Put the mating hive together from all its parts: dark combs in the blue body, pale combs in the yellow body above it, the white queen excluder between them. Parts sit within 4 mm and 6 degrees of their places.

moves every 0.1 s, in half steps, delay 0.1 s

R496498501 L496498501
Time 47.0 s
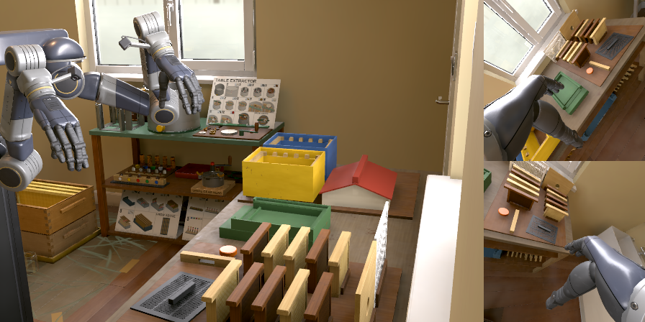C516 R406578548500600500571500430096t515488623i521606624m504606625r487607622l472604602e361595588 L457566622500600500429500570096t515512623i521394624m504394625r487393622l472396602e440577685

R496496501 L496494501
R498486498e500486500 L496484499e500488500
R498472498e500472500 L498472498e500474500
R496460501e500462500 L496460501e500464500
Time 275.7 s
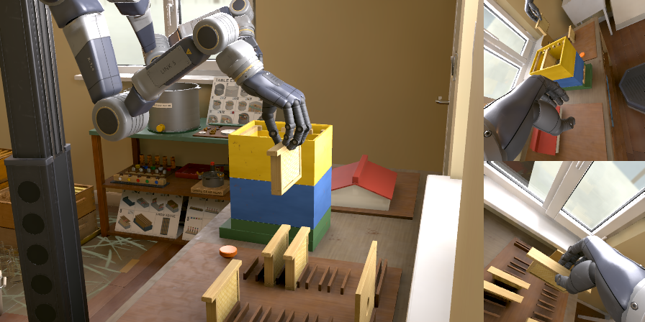C516 R522560512508600504593494465016t515530624i521560626m504561625r488560622l472557609e436555546 L503559678500600499486501599033t515477625i521429625m504429625r488429621l473427609e433538712

R497470568
R497472570500502500500
R497472570
R495478570
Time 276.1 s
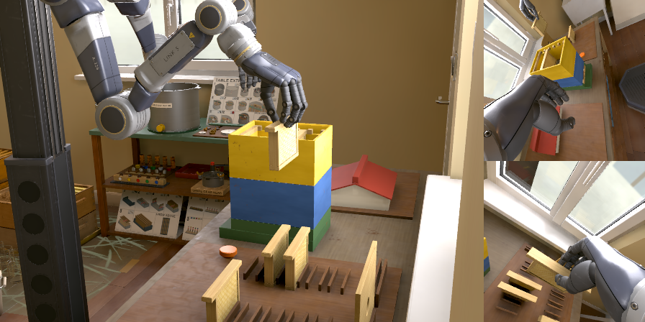C516 R522553529508600504593494464016t515530624i521560626m504561625r488560622l472557609e437555549 L503559678500600499486501599033t515477625i521429625m504429625r488429621l473427609e433538712

R491482571
R488486574i499489496
R488490576
R484494574
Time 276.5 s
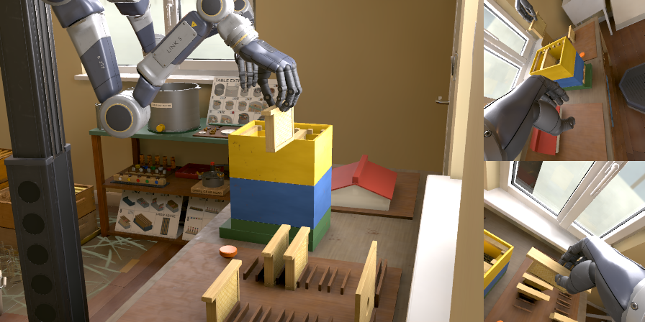C516 R520549543508600504593494464016t515530624i521560626m504561625r488560622l472557609e437555552 L503559678500600499486501599033t515477625i521429625m504429625r488429621l473427609e433538712

R477496572
R475496570
R475496570
R477494570
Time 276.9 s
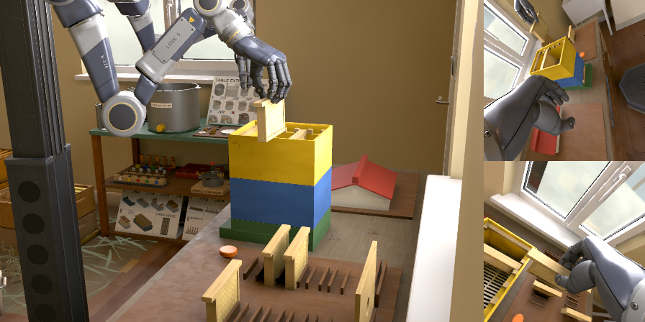C516 R516549560508600503593494464016t515530624i521560626m504561625r488560621l472557609e436556555 L503559678500600499486501599033t515477625i521429625m504429625r488429621l473427609e433538712

R481494571
R488494574
R494496574
R504500575
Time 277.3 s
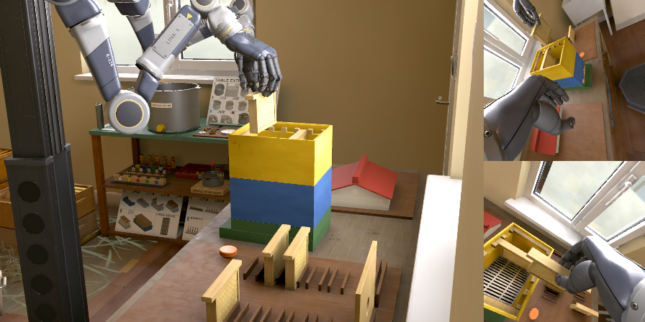C516 R513547576508600503593494464016t515530624i521560626m504561625r488560621l472557609e437555559 L502559678500600499486501599033t515477625i521429625m504429625r488429621l473427609e433538712

R512506571
R516512562
R516514552
R511512537
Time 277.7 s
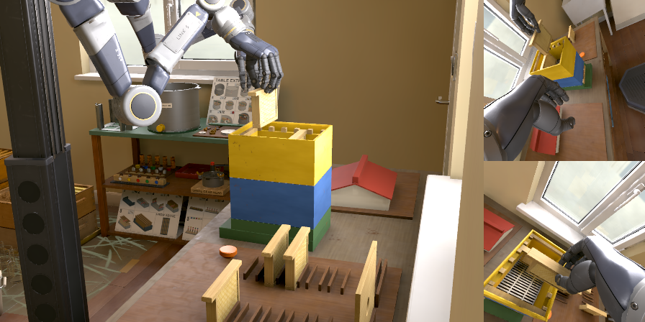C516 R516549593507600503593494464016t515530624i521560626m504561625r488560621l472557609e443552565 L503559679500600499486501599033t515477625i521429625m504429625r488429621l473427609e433538712

R507510523
R502504510t499515496
R498500502
hold
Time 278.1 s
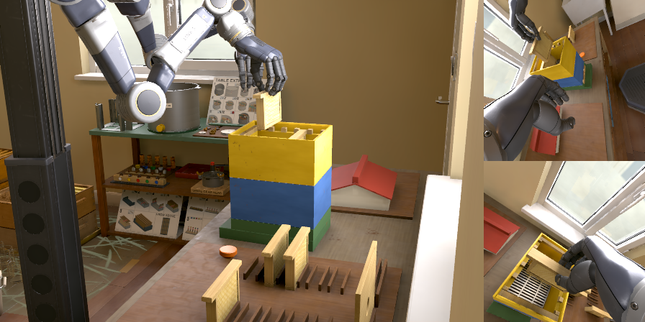C516 R518551598508600503593494464016t515530625i521560625m504561625r488560621l472557609e443552566 L503559678500600499486501599033t515477625i521429625m504429625r488429621l473427609e433538712

hold
hold
hold
R497498494
hold
